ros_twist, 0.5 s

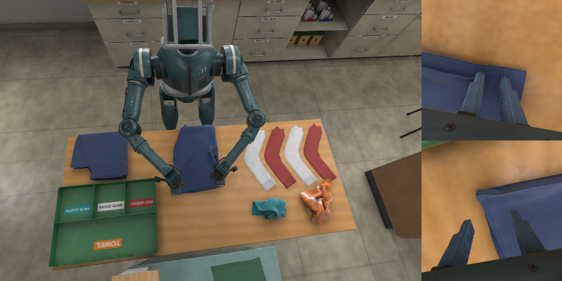R 588 -110 102, 0 0 -100, -100 1 0, 50. L 553 119 18, 0 0 -100, 100 -1 0, 20. Base. Camera 836 -60 1323, -37 12 -92, 12 99 8

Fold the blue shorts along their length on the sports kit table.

right_twist: {linear: {x: 0.000, y: 0.000, z: 0.000}, angular: {x: 0.00, y: 0.00, z: 0.00}}
right_gripper: {position: 0.050}
left_twist: {linear: {x: 0.020, y: 0.014, z: -0.003}, angular: {x: 0.00, y: 0.00, z: 0.00}}
left_gripper: {position: 0.020}
cmd_vel: {linear: {x: 0.000, y: 0.000}, angular: {z: 0.000}}
